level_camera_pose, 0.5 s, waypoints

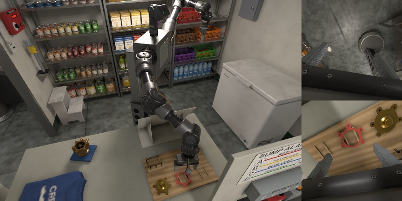R 164 876 460, 0 100 1, -100 0 -9, 100. L 491 541 1591, 0 100 0, -35 0 -94, 110. Base. Camera 1023, -2 63 78, 100 4 0
R541719365500600501400500491100 L623635648500600500465500406110 B500500500

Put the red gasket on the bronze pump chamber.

R541749366500600500400500491100
